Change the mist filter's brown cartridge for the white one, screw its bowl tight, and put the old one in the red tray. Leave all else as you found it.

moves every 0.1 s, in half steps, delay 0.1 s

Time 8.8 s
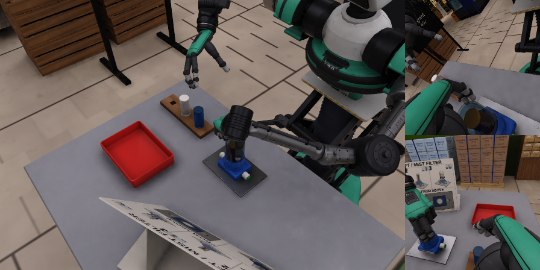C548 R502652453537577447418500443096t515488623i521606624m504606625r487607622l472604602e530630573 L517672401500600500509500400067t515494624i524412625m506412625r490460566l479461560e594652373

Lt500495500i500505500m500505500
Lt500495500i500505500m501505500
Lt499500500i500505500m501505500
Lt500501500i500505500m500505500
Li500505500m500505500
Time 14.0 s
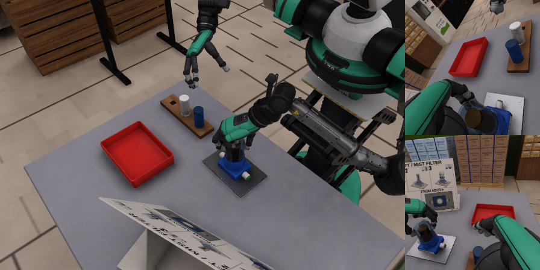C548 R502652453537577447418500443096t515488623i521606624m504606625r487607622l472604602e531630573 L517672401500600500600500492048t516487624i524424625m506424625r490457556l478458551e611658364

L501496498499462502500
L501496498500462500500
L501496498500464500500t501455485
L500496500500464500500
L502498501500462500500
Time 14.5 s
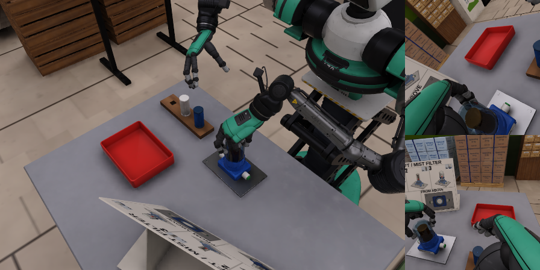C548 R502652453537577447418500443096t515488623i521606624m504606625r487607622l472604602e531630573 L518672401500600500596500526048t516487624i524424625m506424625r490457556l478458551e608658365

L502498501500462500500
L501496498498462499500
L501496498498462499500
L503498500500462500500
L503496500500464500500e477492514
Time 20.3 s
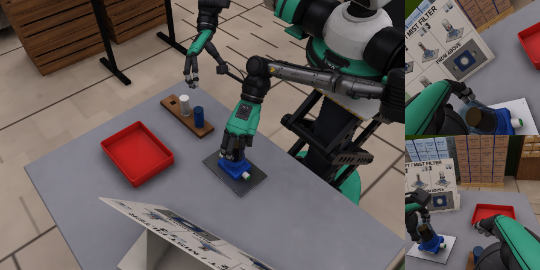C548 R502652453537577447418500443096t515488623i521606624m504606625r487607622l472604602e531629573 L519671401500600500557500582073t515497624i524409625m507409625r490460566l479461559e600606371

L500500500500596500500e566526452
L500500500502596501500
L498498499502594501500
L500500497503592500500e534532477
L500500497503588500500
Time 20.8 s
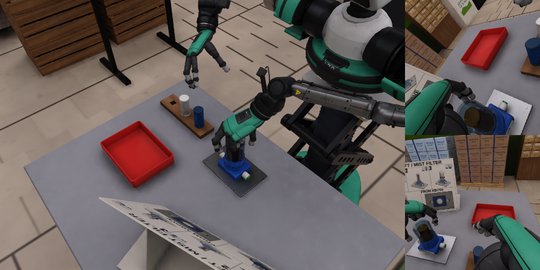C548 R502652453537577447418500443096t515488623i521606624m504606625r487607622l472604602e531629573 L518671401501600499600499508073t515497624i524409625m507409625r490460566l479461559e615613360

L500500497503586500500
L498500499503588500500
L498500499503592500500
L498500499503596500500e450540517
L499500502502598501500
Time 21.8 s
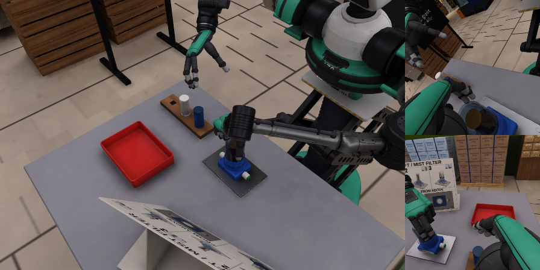C548 R502652453537577447418500443096t515488623i521606624m504606625r487607622l472604602e531630573 L517671401499600501512501401073t515497624i524409625m507409625r490460566l479461559e599630366

hold
hold
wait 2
L500500500
L500500497498500499500
hold
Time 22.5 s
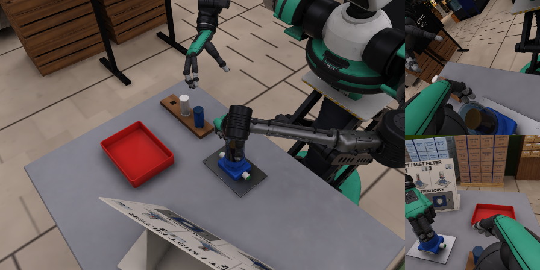C548 R502652453537577447418500443096t515488623i521606624m504606625r487607622l472604602e531630573 L517671401499600500509500400073t515497624i524409625m507409625r490460566l479461559e598629366

L500500500
hold
Lt500498500i500501500
Lt500494500i500505500m500505500
hold
Lt500494500i500505500m500505500
Lt500495500i500505500m500505500
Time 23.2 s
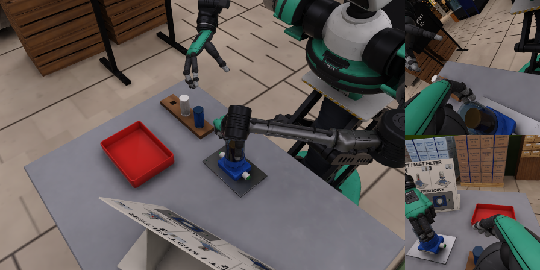C548 R502652453537577447418500443096t515488623i521606624m504606625r487607622l472604602e531630573 L517672401500600500509500400065t515493624i523413625m507413625r490460566l479461559e598629366

Lt499495500i500505500m500505500
Lt499496500i500505500m500505500
Lt500501500i500505500m500505500
Lt500501500i500505500m500505500
Li500505500m500505500
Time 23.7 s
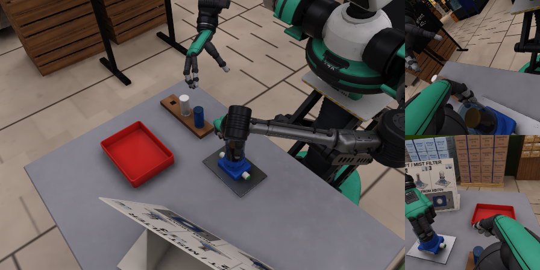C548 R502652453537577447418500443096t515488623i521606624m504606625r487607622l472604602e531630573 L517672401500600500509500400054t515489624i523420625m506420625r490460566l479461559e598629366

Lt500499500i501500500m500501500
Lt501481498i499508499m500508498r500500499l500500499
Lt502464492i498516497m499516495r500500497l500500497
Lt504454486i498522495m499522492
Lr500500497
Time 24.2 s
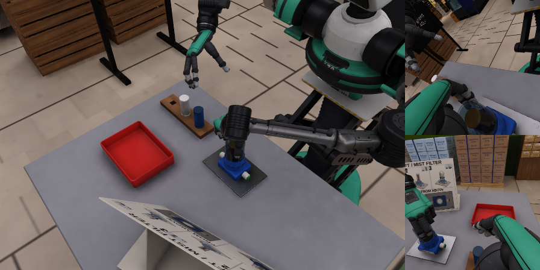C548 R502652453537577447418500443096t515488623i521606624m504606625r487607622l472604602e531630573 L517672401500600500509500400049t515487624i524423625m506423625r490460565l479461558e598629366

Lt504455485i498525494m500524492r500500497l501499498
Ll501499498
Lr500500497l501499498
L500498503r500500497l500500498
hold
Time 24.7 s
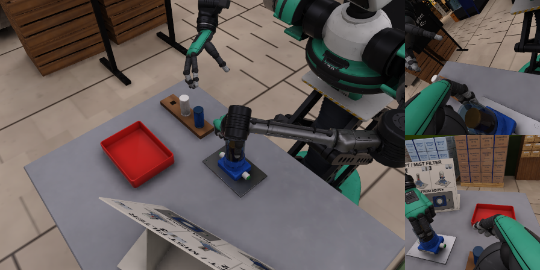C548 R502652453537577447418500443096t515488623i521606624m504606625r487607622l472604602e531630573 L517672401500600500509500400048t516486624i525424625m507423625r490460560l479460554e598629366

Lt504454484i497523494r500499498l500500498
hold
hold
L500498500502492501500r499499499l500499499
L500498500502484501500
L500498500500474500500
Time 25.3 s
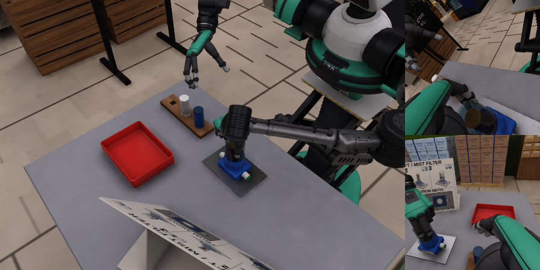C548 R502652453537577447418500443096t515488623i521606624m504606625r487607622l472604602e531630573 L517672401500600500511500401048t515486624i525424625m507423625r490459557l479459552e598629366

L498498499500466500500r500499499l500499499
L500498500502462501500
L500498500502462501500
L499498502500462500500e529486485
L499496502500462500500
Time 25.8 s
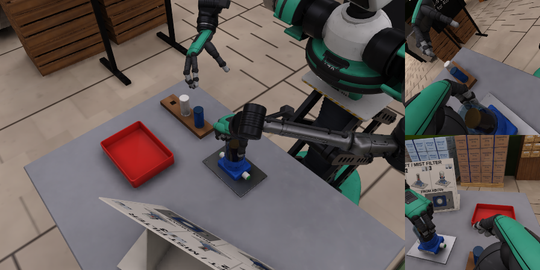C548 R502652453537577447418500443096t515488623i521606624m504606625r487607622l472604602e531630573 L517672401500600500540500408047t515486624i525424625m507423625r490458556l478458551e605629362

L498496499502462501500
L498496499502462501500
L498496499500462500500
L498496499500462500500
L500496500500462500500e521476494
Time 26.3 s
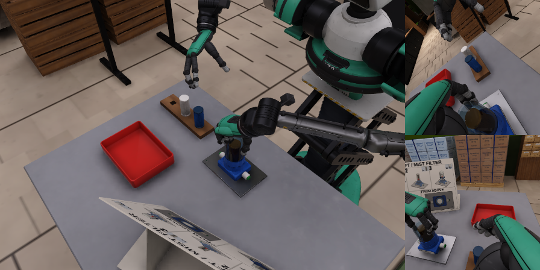C548 R502652453537577447418500443096t515488623i521606624m504606625r487607622l472604602e531630573 L517671401500600500569500427047t515486624i525424625m507423625r490458556l478458551e612625359

L500496500499464502500
L501496498500464503500
L501496498502462501500
L498496499500462500500t506454484r500499499
L498496499500462500500e505472504
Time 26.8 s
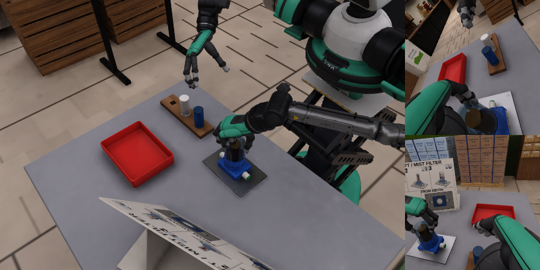C548 R502652453537577447418500443096t515488623i521606624m504606625r487607622l472604602e531630573 L518671401500600500589500455047t515486624i525424625m507423625r490458556l478458551e617620358

L500494500500462500500
L500494500500462500500
L500496500500462500500
L500496500500462500500
L502496501500462500500e491478511
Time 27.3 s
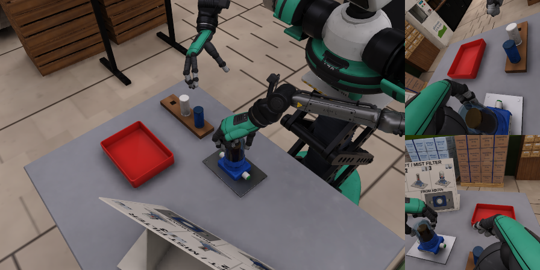C548 R502652453537577447418500443096t515488623i521606624m504606625r487607622l472604602e531630573 L518671401500600500599500488047t517486624i525424625m507424625r490457556l478458550e617614359

L502496501500462500500
L500496500500462500500
L500496500500462500500
L500494500499462502500
L502494501499462502500e480480517
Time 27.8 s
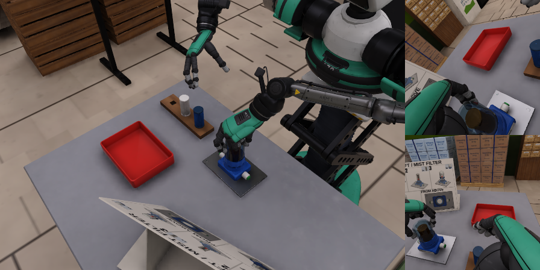C548 R502652453537577447418500443096t515488623i521606624m504606625r487607622l472604602e531630573 L518671401500600500597500523047t517486624i525424625m507424625r490457556l478458550e614610362

L502494501500462500500
L502494501500462500500
L503494500500462500500
L503494500500462500500
L502494501500462500500e473484524
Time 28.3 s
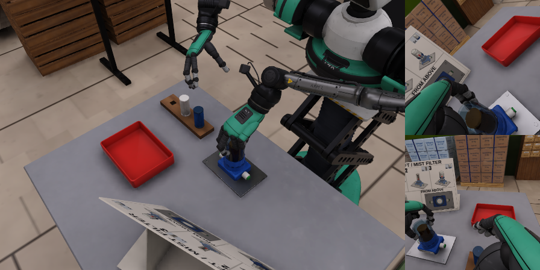C548 R502652453537577447418500443096t515488623i521606624m504606625r487607622l472604602e531629573 L518671401500600500584500555047t517486624i525424625m507423626r490457556l478458550e608607366

L502494501498462499500
L502494501498462499500
L502494501500462500500
L503492500500464500500
L503492500500464500500
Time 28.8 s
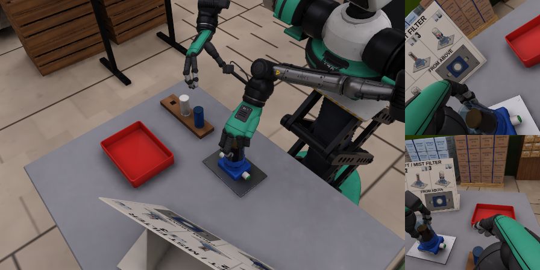C548 R502652453537577447418500443096t515488623i521606624m504606625r487607622l472604602e531630573 L518671401500600500559500581047t517486624i525424625m507424625r490457556l478458550e601604371

L502492501500462500500
L502492501500462500500e473494527
L502492501500462500500
L502492501499462502500
L502494501498462499500
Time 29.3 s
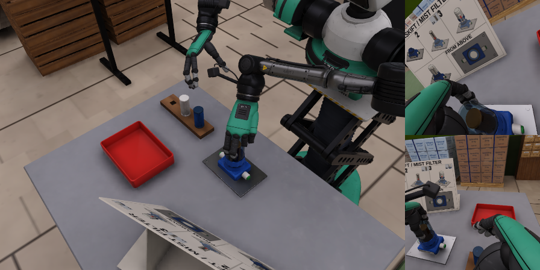C548 R502652453537577447418500443096t515488623i521606624m504606625r487607622l472604602e531630573 L518671401500600500528499596047t517486624i525424625m507424626r490457556l478458550e594604377

L502494501498464499500
L502494501500464500500t503454484i496524493
L502492501500462500500
L502492501500462500500e482500524
L503494503500462500500
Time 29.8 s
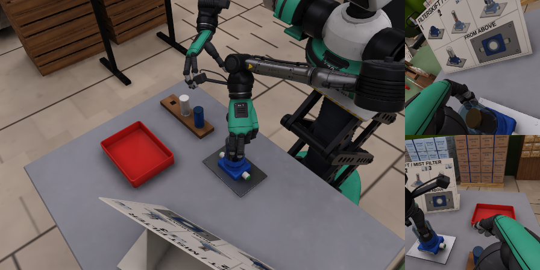C548 R502652453537577447418500443096t515488623i521606624m504606625r487607622l472604602e531630573 L518671401500600500494500600047t516486624i524424625m507423626r490457556l478458550e587607382

L503492503499462502500
L503492503500464500500
L503492503500470500500e486502519
L503492503500478500500
hold
